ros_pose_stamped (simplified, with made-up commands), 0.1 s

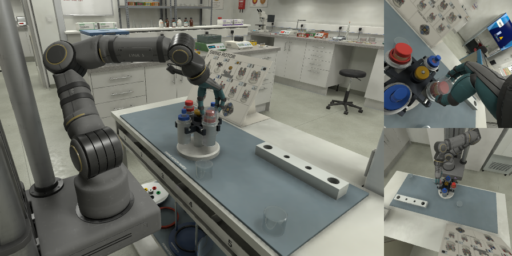R 409 6 177, 0 -2 -100, 100 0 0, 43, tips 12 11 104, 18 66 105, 3 67 105. Base. Camera -66 -589 462, 51 75 -42, 83 -56 1
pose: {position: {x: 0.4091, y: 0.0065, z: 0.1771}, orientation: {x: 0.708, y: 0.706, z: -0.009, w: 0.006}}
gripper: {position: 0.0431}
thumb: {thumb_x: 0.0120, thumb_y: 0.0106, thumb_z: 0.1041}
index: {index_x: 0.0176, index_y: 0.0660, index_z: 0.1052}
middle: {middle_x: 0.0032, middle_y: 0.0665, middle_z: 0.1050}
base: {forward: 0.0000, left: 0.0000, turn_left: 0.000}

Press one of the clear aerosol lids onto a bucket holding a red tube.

pose: {position: {x: 0.4095, y: 0.0065, z: 0.1802}, orientation: {x: 0.708, y: 0.706, z: -0.009, w: 0.007}}
gripper: {position: 0.0281}
thumb: {thumb_x: 0.0133, thumb_y: 0.0313, thumb_z: 0.1003}
index: {index_x: 0.0170, index_y: 0.0544, index_z: 0.1034}
middle: {middle_x: 0.0034, middle_y: 0.0574, middle_z: 0.1030}
